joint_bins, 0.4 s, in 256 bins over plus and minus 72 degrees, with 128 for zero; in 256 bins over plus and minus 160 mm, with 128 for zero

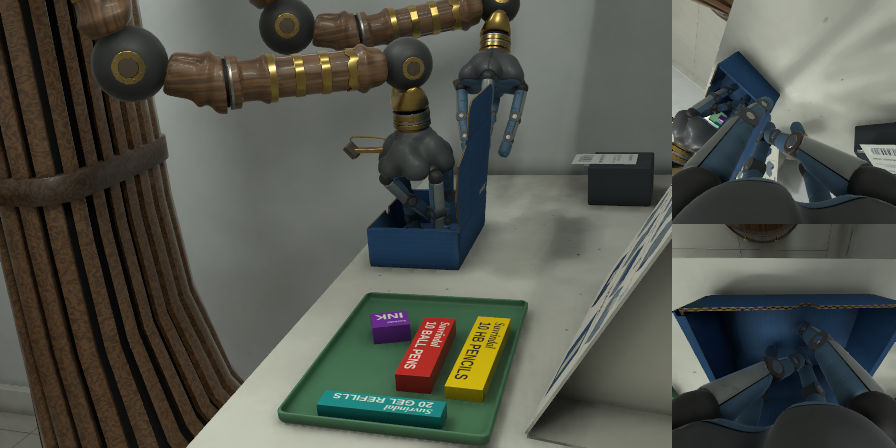R joints -38 7 7 83 4 -86 -14, 517 55 833, 1 10 -100, 71 70 8, 0, tips 0 28 160, 32 5 189, -1 37 191, -31 3 189. L joints 6 12 18 84 25 -108 -105, 590 290 928, -3 -50 -86, -5 86 -50, 0, tips 0 -27 161, 32 -5 189, -1 -35 190, -32 -3 190. Torso joints 623. Base. Camera 837 -1153 1254, -35 89 -30, 94 34 -9

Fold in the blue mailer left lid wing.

128 129 128 124 128 131 129 0 128 128 128 128 128 128 128 128 128 128 129 128 127 137 128 110 131 133 129 0 128 128 128 128 128 128 128 128 128 128 128 128 128 128 128 128
